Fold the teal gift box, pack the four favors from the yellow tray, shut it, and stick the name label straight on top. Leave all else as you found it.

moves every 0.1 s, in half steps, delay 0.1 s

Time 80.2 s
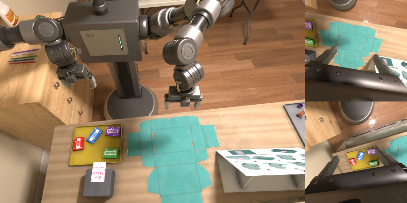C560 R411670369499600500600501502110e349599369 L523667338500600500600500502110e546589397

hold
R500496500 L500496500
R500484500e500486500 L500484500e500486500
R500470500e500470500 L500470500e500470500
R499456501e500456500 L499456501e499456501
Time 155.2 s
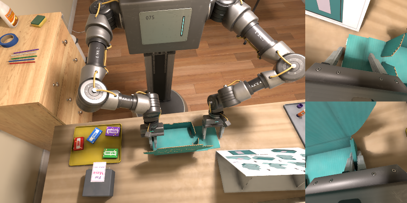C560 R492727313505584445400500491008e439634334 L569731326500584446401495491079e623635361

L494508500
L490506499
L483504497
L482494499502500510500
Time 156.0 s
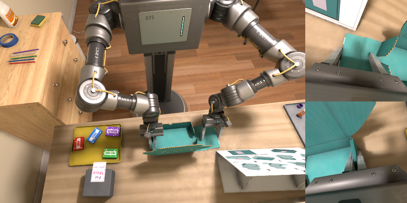C560 R491727313505584446400500491009e439634334 L566729326491584447402484491081e627636363

L482462502498502534500e557496550
L475464503496502533500e540500542
L469470503496502527500
L472480503499502518500
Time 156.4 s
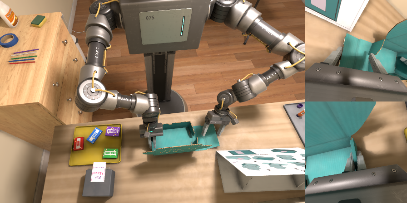C560 R491726313505584445400500491009e438634334 L565722326475580446407465491082e638634373

R510502501501502499495 L479494502500502511508
R510502501501502499495
R511502503501500499495
R511502503
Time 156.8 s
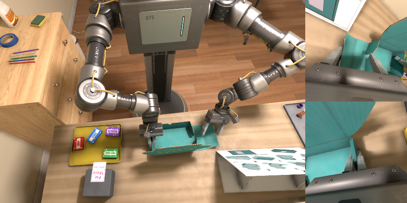C560 R491726313505584446400500491008e438634334 L564720326473579445408463492083e640634374

hold
hold
L477500503499500524500
L472494503498500537500
L473496505499502533500
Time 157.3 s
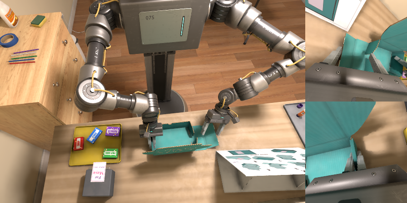C560 R490726313505584446400500491008e438634334 L564720326471578444409460491084e641635376

L475500503
L476508502503502514500
hold
hold
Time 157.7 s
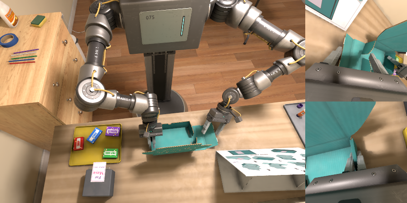C560 R490726313505584446400500491008e438634334 L563718326465574443413452491084e644637380

hold
hold
L470510505506504497500
L466512503508504483500
